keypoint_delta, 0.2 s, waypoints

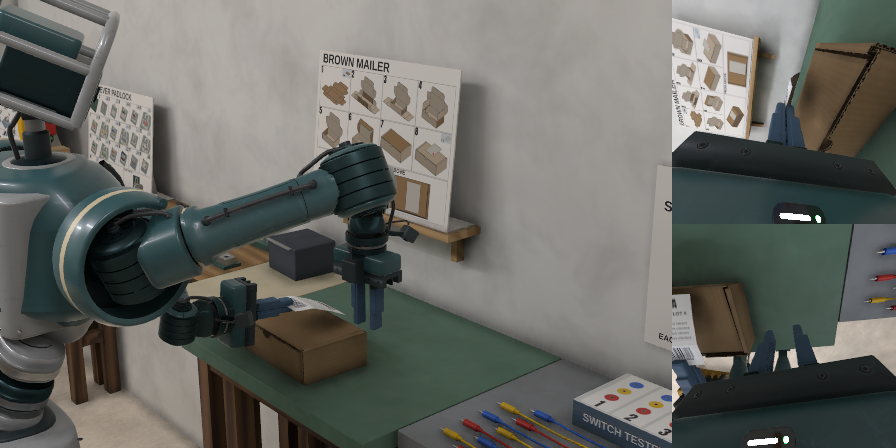R 38 635 1500, 0 100 0, 71 0 -70, 26. L -106 651 1610, 81 10 58, -8 99 -6, 0. Base. Camera 768, -1 30 95, 100 2 0

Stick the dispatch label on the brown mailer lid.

R482503538502500502499500499 L500509500500504500500496500 B500500500
